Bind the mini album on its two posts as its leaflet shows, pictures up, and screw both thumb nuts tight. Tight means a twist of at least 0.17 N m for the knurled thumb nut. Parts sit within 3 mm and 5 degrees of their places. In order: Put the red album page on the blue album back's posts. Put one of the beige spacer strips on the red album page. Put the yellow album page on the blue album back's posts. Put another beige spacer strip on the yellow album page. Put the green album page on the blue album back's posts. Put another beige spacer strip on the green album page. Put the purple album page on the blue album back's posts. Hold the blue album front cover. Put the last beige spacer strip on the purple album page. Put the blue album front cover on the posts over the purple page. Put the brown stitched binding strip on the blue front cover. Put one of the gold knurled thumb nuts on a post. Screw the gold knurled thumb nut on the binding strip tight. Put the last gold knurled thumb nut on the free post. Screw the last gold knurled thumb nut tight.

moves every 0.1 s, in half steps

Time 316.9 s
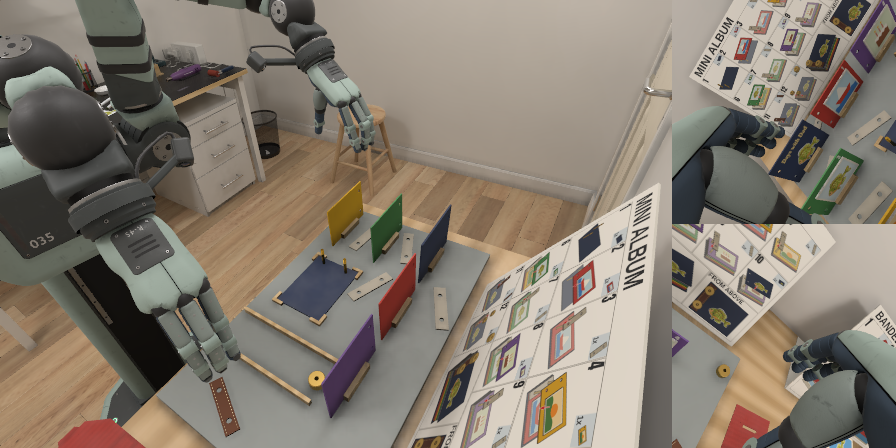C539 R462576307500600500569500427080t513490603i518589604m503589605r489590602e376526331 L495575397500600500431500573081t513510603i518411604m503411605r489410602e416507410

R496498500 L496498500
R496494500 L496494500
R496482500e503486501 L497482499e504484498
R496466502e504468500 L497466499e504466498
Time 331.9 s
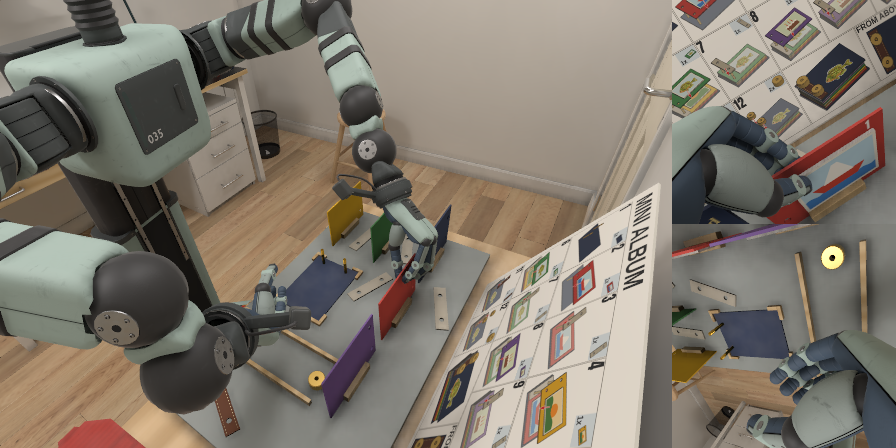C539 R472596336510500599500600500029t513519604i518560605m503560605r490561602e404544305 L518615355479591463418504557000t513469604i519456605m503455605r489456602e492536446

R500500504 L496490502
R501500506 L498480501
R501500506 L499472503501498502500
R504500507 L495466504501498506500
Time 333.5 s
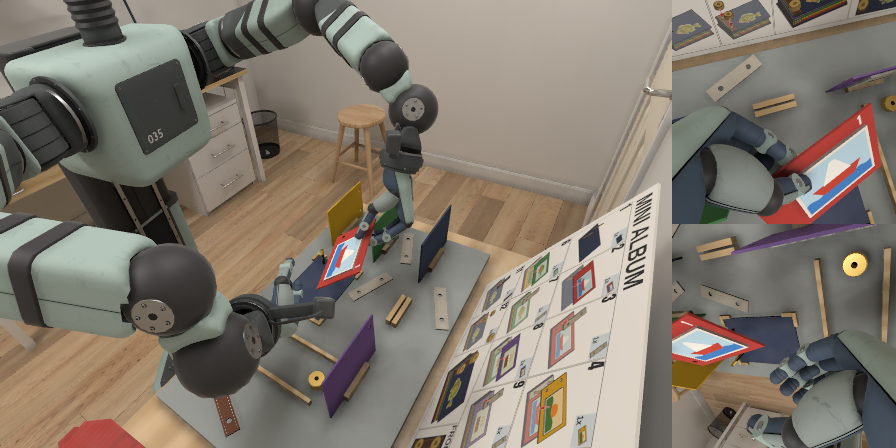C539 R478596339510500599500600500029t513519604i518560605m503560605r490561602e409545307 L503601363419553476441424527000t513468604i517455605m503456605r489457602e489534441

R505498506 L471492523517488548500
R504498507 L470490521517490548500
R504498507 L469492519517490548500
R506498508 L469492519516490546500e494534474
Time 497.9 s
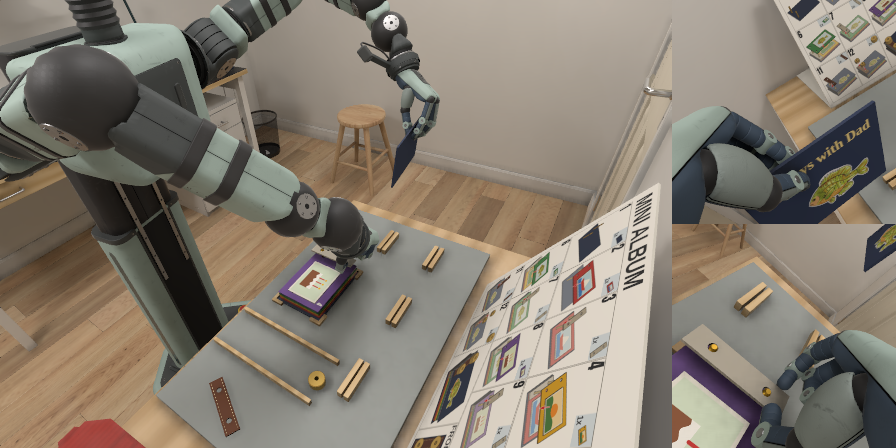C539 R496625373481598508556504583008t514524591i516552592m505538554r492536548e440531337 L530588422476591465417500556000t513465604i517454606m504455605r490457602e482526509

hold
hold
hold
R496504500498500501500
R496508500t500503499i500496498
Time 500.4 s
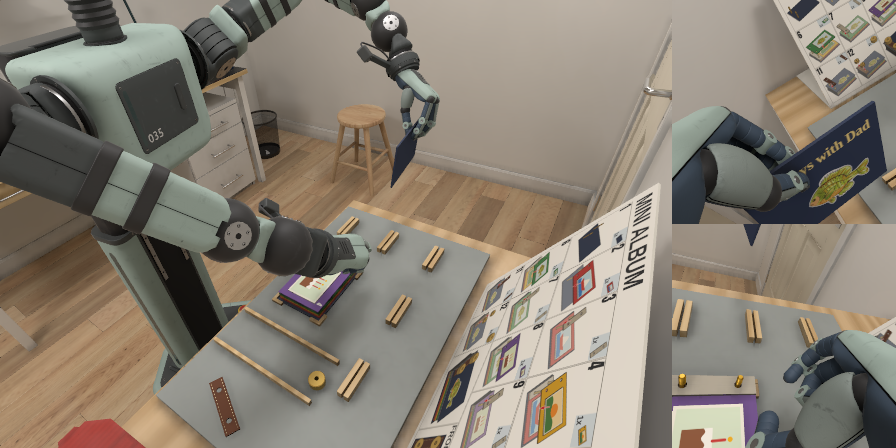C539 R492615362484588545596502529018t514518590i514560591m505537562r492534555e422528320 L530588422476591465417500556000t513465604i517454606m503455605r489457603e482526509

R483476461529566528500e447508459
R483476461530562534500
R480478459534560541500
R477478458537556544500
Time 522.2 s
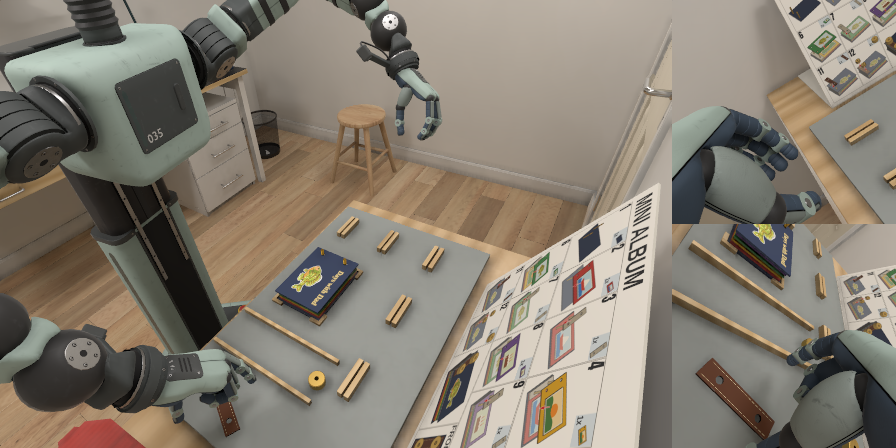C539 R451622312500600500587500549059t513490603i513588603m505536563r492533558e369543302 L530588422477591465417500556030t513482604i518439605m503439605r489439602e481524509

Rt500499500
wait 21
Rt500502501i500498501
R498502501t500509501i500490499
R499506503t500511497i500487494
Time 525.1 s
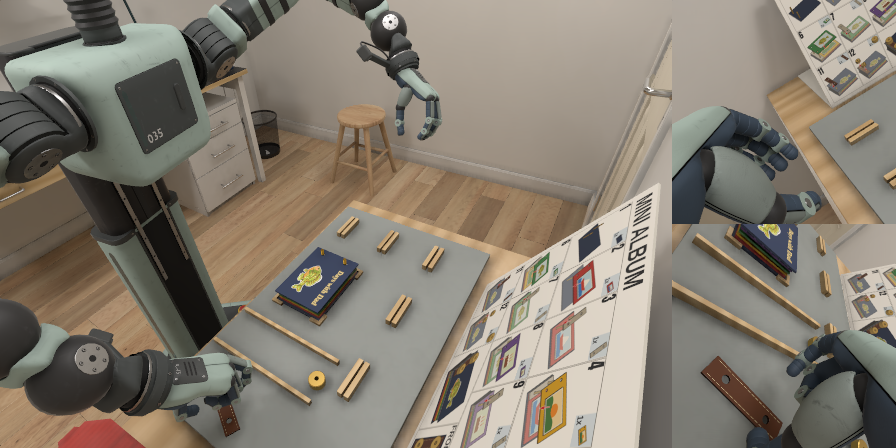C539 R451626313500600500587500549031t513508593i513568592m505536563r491533556e370543302 L530588422477591465417500556030t513482604i518439605m503439605r489439602e481524509

R499518503t501509497i500497499
R500516500t500502499i500497500
R501514502t500502500i500498500
R499514503t499499500
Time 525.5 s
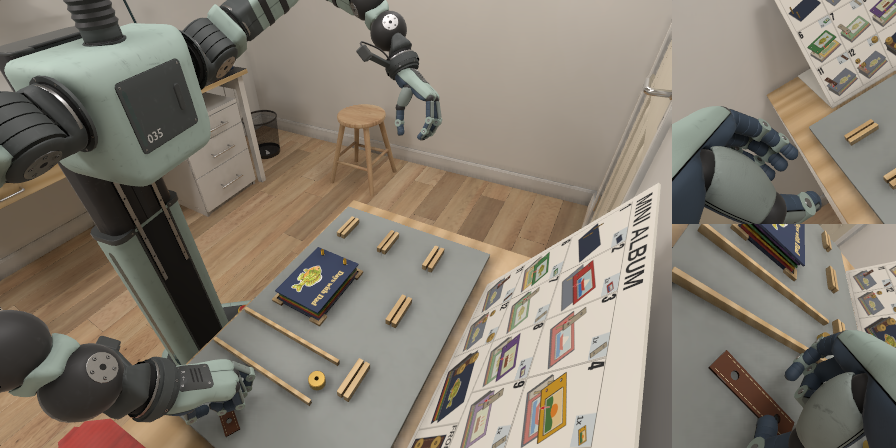C539 R452630313500600500587500549022t513515591i513563592m505536563r491533556e373544302 L530588422477591465417500556030t513482604i518439605m503439605r489439602e481524509

R497516504499500498500t500503499i501496498m501500497r500500498
R496516502t500501500i500499500m501500500r500501500
R498514501i500499500
R498510501t500503500i500497500m500500499r500500499
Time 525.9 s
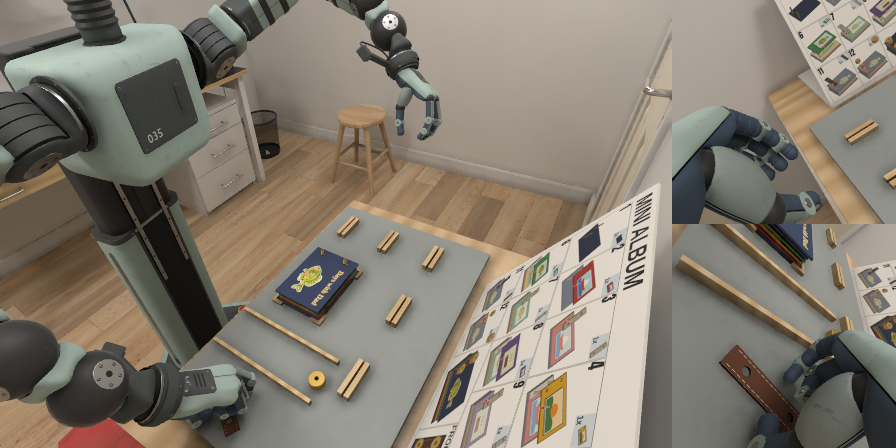C539 R452633313500600500587500549019t513517591i514561591m506536562r491534555e374544301 L530588423477591465417500556030t513482604i518439605m503439605r489439602e481524509

Rt501500500i500501500m499500500r501500500
hold
Rt501501500i500499501m500500501r500500501
Rt500504500i500496501
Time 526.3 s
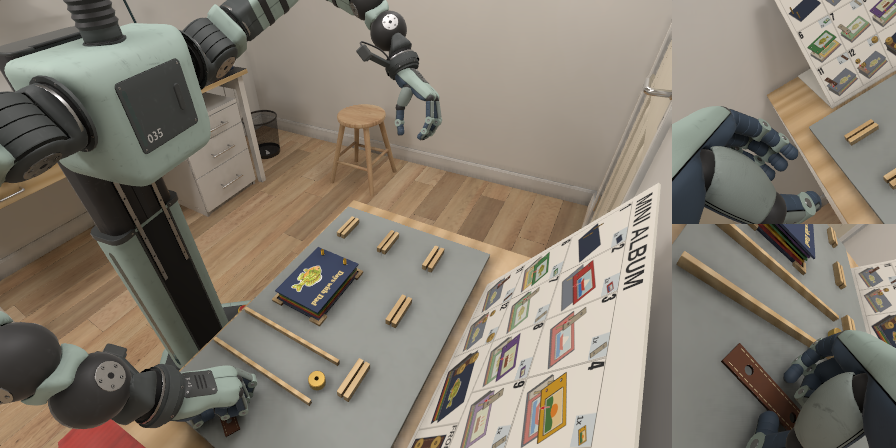C539 R452634313500600500587500549017t514518590i514560591m505536562r492534555e374545301 L530588423477591465417500556030t513482604i518439605m503439605r489439602e481524509

Rt500505500
Rt500504500i500495500
Rt500503500i500495500
Ri500495500
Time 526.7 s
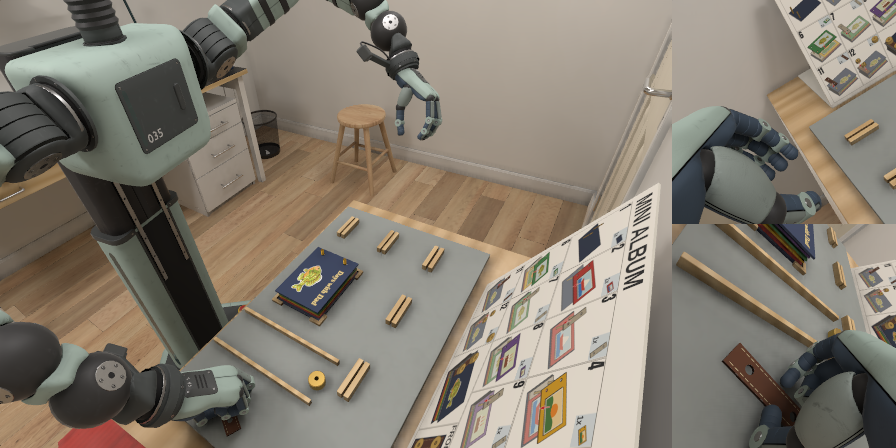C539 R452634313500600500587500549009t514523590i515554591m505536562r492534556e374545301 L530588423477591465417500556030t513482604i518439605m503439605r489439602e481524509

Rt500502500i500496501
Rt500503500i500496501
Rt500499500i500499500
Rt501502498i501497498m500500499r500500498
Rt501503498m500500497
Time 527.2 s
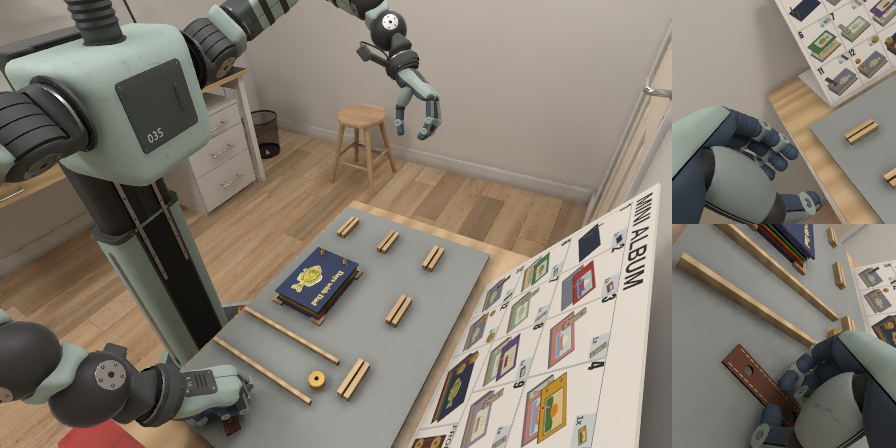C539 R452634313500600500587500549008t514523590i515552591m505536562r492534555e374545301 L530588423477591465417500556030t513482604i518439605m503439605r489439602e481524509

Rt501505499i501496499r500500497
Rt500504499m500500497
Rm500500497r500500498
R498500501i500495498r500500498
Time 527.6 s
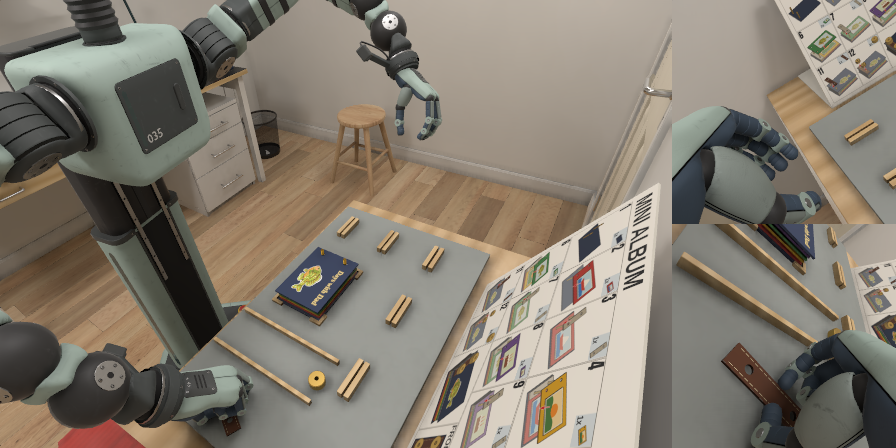C539 R452634313500600500587500549008t514524591i515552592m505537558r492534552e374544301 L530588423477591465417500556030t513482604i518439605m503439605r489439602e481524509

R498498501
R498494501m500500498r500500498
R498488501
R498482501
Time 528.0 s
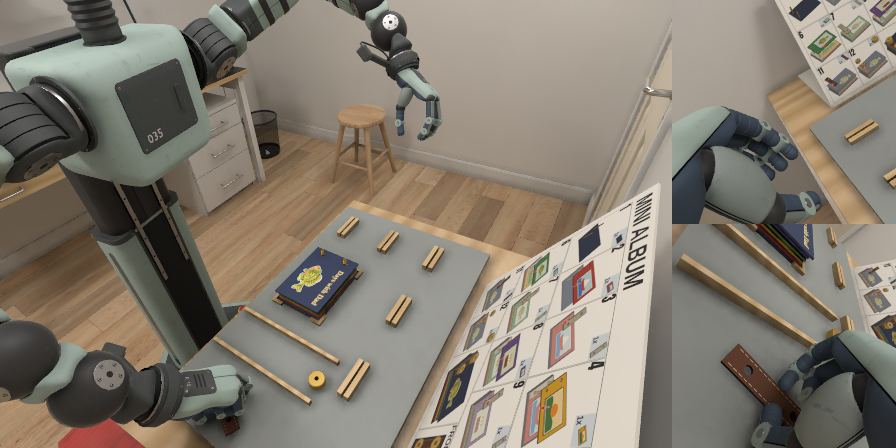C539 R452633313500600500587500549008t514524591i515552592m505537556r492534550e374544302 L530588422477591465417500556030t513482604i518439605m503439605r489439602e481524509

R499480503m500501499r500501499
R502476508500498500500
R509474518501496502500
R518472536502494504500
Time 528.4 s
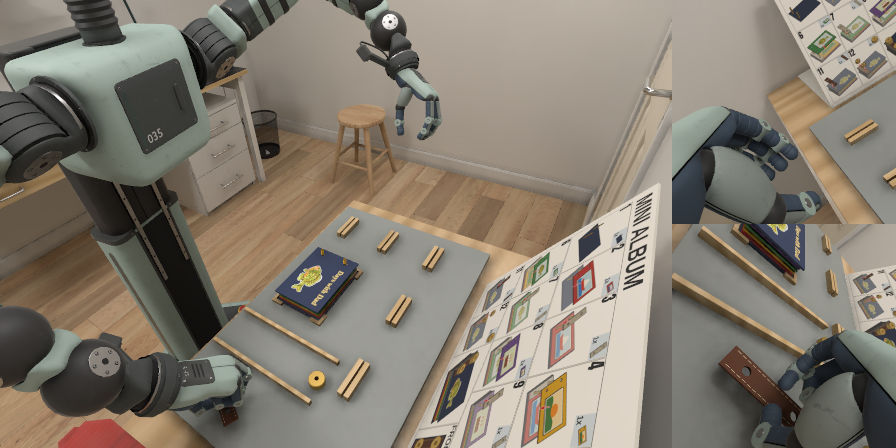C539 R453628314500600500587500550008t514524591i515552592m505537555r492535549e373543302 L530588422477591465417500556030t513482604i518439605m503439605r489439602e481524509

R528474553500490504500
R540478567501486506500
R548480579502484508500e583470510
R550484587504482507500
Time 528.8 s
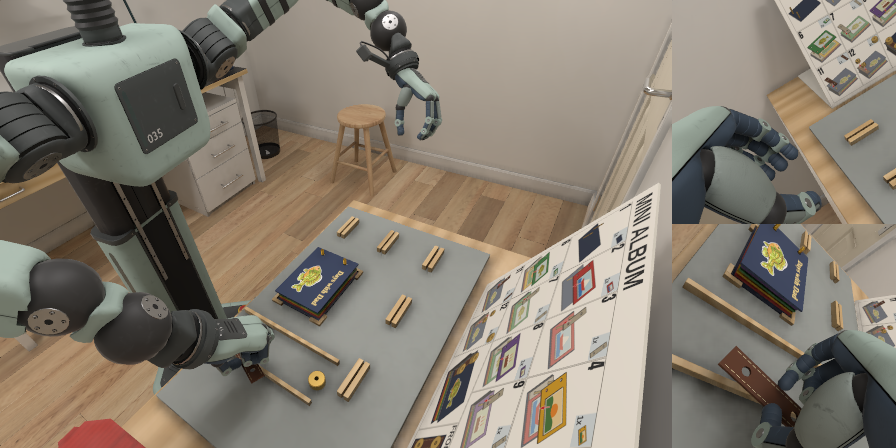C539 R461623328495600501582504558008t514524591i515552592m505538554r492535549e386536303 L530588423477591465417500556030t513482604i518439605m503439605r489439602e481524509

R550484592504480507500
R551482595504480507500
R554480596502482508500
R558480599502482508500
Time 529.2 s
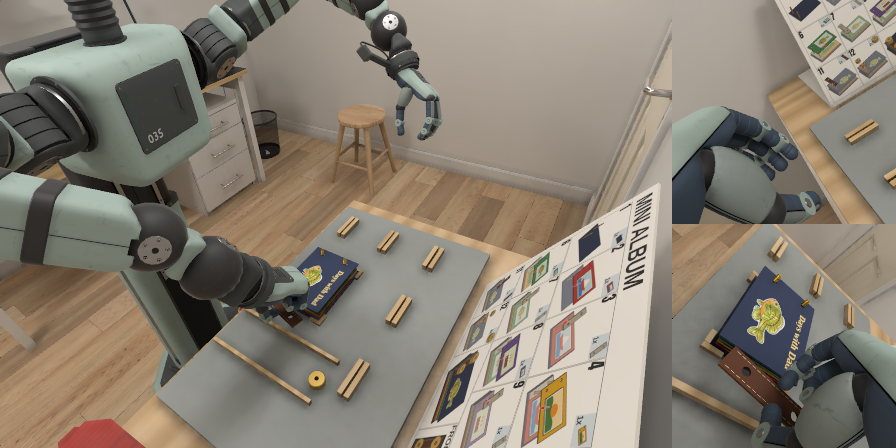C539 R472620347489599501572507569008t514524591i515552592m505538554r492535549e406530309 L530588423477591465417500556030t513482604i518439605m503439605r489439602e481524509

R559482598504482507500
R558484594504482507500e586500553
R553486590504482507500e582506558
R543494575503484505500e569510553
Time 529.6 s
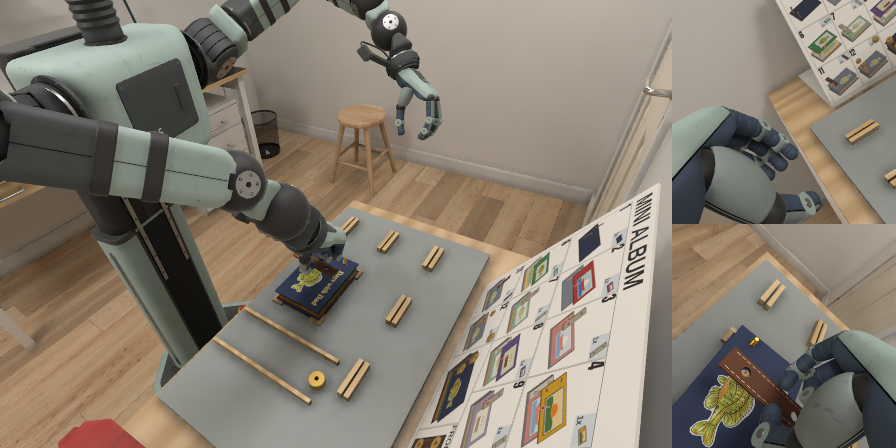C539 R485617367482598502562510578008t514524591i515552592m505538554r492535549e425529321 L530588423477591465417500556030t513482604i518439605m503439605r489439602e481524509

R534502561502486504500
R522510540501492502500
R513514527501494502500
R503514510
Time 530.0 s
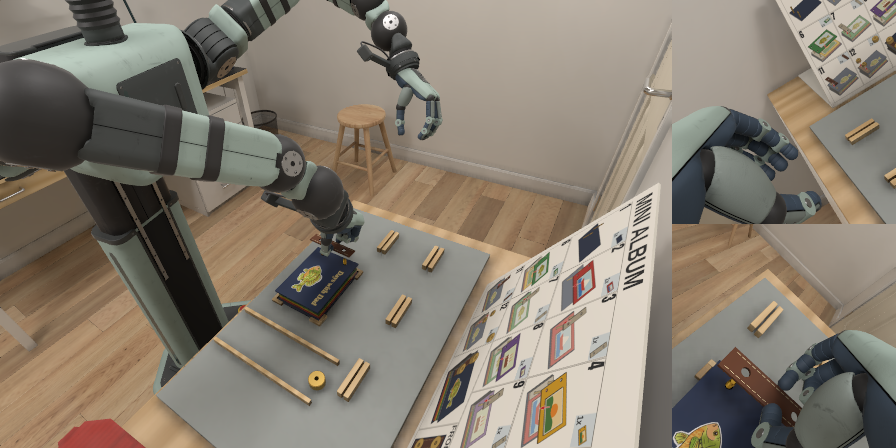C539 R491619377480598501556511582008t514524591i515552592m505538554r492535549e434532329 L530588423477591465417500556030t513482604i518439605m503439605r489439602e481524509

R498510501
R496506497
hold
hold
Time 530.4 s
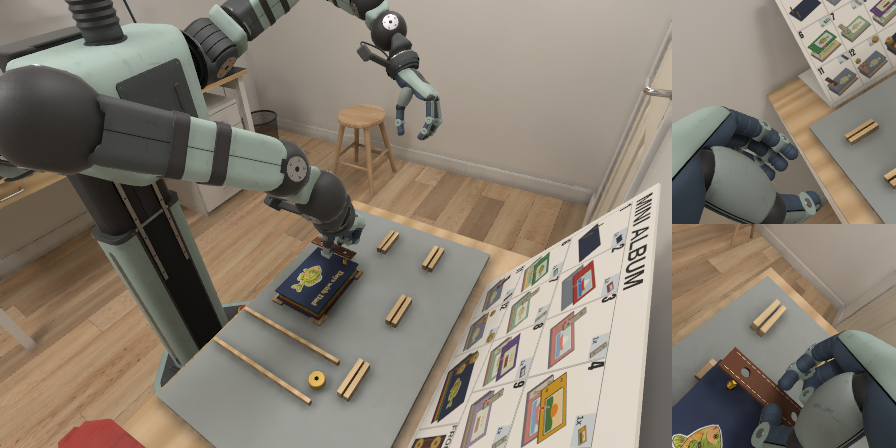C539 R491620377480598501555511583008t514524591i515552592m505538554r492535549e435533329 L530588423477591465417500556030t513482604i518439605m503439605r489439602e481524509

hold
hold
R496498497
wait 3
R496504497496500497500
